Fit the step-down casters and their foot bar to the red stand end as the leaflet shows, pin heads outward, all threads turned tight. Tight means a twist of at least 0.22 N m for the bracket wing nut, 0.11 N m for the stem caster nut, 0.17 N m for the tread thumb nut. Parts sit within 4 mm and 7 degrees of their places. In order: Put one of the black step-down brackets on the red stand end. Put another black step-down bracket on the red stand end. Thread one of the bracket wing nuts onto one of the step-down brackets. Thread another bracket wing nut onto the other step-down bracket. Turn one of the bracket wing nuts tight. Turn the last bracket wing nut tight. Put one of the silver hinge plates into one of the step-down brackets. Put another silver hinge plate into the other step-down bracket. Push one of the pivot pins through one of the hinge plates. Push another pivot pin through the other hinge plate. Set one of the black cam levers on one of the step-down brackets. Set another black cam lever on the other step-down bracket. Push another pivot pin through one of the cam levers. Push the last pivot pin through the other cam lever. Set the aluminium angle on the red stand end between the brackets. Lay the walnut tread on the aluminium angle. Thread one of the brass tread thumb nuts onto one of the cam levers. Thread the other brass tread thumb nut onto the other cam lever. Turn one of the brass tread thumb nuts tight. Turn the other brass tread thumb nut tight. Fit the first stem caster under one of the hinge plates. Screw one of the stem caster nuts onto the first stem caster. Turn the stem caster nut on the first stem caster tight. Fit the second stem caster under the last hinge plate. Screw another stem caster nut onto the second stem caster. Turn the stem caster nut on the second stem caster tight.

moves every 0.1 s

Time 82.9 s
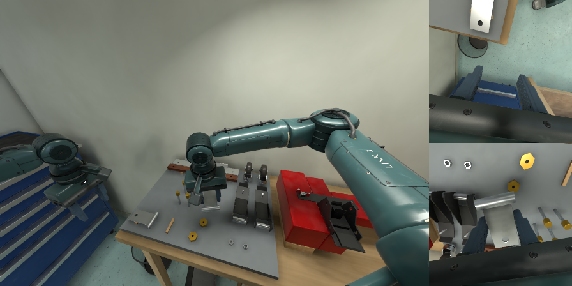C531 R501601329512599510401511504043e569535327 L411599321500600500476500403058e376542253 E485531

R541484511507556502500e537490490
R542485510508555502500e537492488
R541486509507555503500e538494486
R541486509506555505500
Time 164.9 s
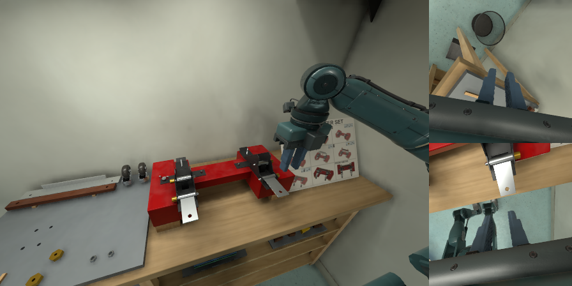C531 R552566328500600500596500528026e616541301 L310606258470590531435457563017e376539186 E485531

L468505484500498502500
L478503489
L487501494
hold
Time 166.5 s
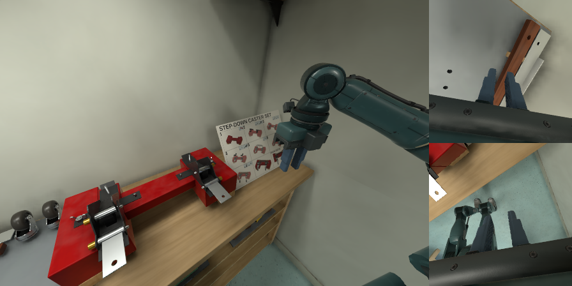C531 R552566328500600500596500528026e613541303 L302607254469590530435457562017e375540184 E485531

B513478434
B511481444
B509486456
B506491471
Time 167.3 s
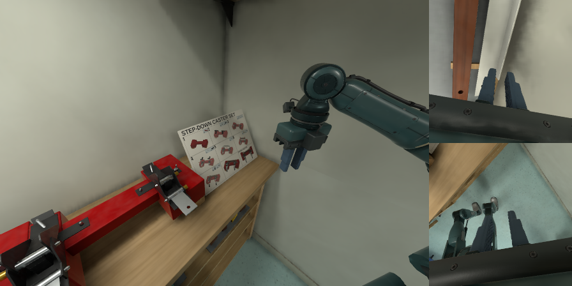C531 R552566328500600500596500528026e616541301 L302607254469590530435456562017e375540189 E485531

hold
hold
hold
L498508504
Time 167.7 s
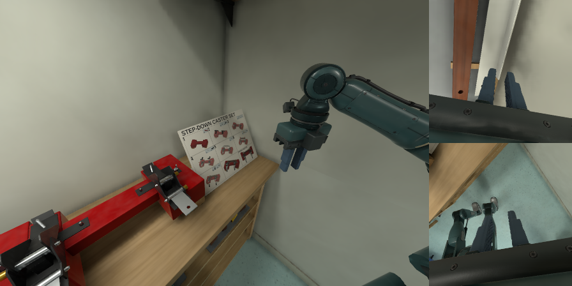C531 R552566328500600500596500528026e615541301 L301607254469590530435456562017e375540189 E485531

L496516508500501501500
L494523511
L492525510
L493521508501500500500
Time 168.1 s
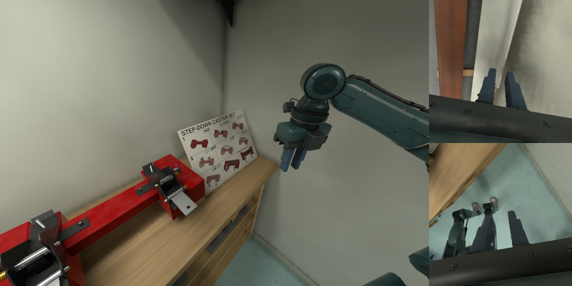C531 R552566328500600500596500528026e616541301 L299617258468590531435456562017e372543195 E485531

L495516505501500500483
L497508503500500500500
hold
hold
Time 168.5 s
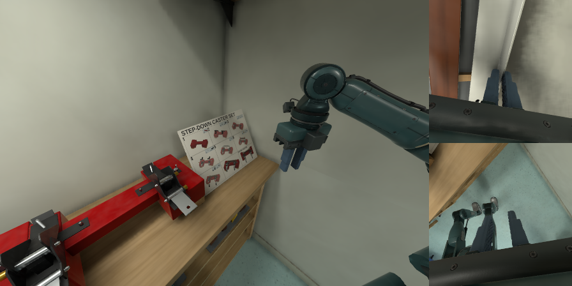C531 R552566328500600500596500528026e615541301 L298619259469590531435456562007e371545199 E485531

L500500501
L500492501
L500482500
L503473497
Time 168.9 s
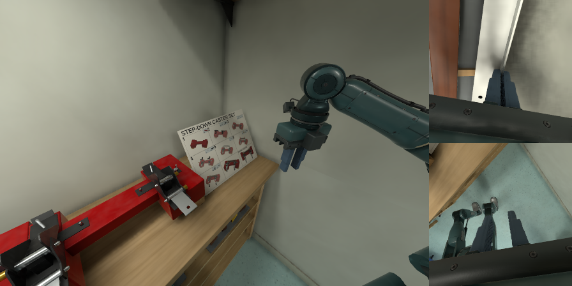C531 R552566328500600500596500528026e615541301 L298614259469590531435456562003e372544197 E485531

L508466494
L520456495500500500500
L533451500498500499500
L545455509497500498500
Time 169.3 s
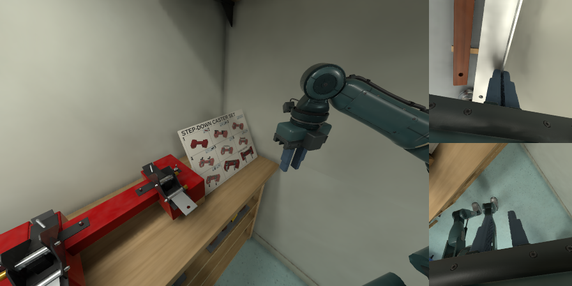C531 R552566328500600500596500528026e615541301 L308597258470591530435458563003e375539188 E485531

L552462517496500497500e506497487
L556470524496500496500
L558475528496500496500
L559481531496500496500
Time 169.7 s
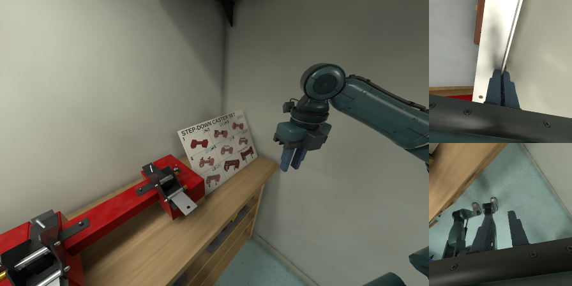C531 R552566328500600500596500528026e616541301 L331585268475594524432465565003e377538185 E485531

L559484534496500496500
L558487535496500495500
L558489536496500496500
L558491538496500496500
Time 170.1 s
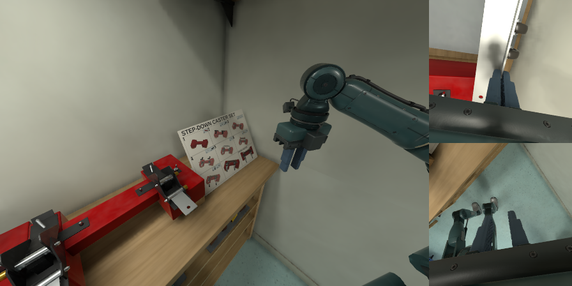C531 R552566328500600500596500528026e616541301 L355580282480596519430473566003e372541196 E485531

L558492539496500496500
L557493539496500496500
L556493539496500496500e496510560
L555494540496500496500e501507562
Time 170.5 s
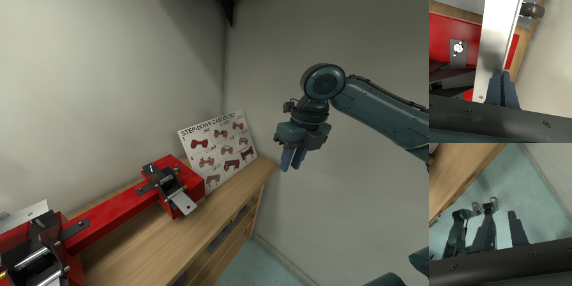C531 R552566328500600500596500528026e616541301 L379577299486598513428481567003e369546218 E485531

L554495541496500496500
L554496542496500496500
L554496543496500496500e517492561
Re499499500 L553497543496500496500e521482556
